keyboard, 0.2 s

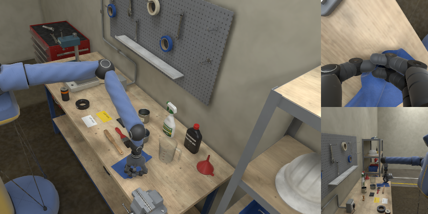R -24 1273 950, 1 100 0, -100 1 9, 0, tips 0 -10 157, 15 1 157, -15 5 159. Camera 1298, 6 61 79, 99 -10 0

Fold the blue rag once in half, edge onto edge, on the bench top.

> a6 r6 w13 e5
